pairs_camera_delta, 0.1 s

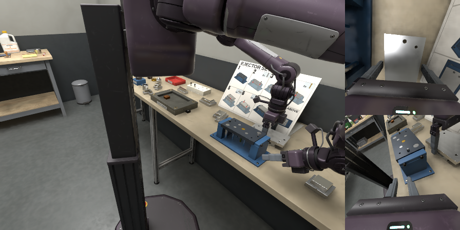R 344 150 640, -50 17 85, 86 4 50, 26. L 443 85 830, 0 87 49, 74 -33 59, 106. Base. Camera 510, 1 -87 -49

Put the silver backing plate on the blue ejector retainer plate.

R: position x=+0 y=+0 z=+0 rotation rx=-0.1 ry=+0.0 rz=+0.0 | L: position x=+0 y=+0 z=+0 grip=-40 | base forward=+0 left=+0 turn_left=+0.0
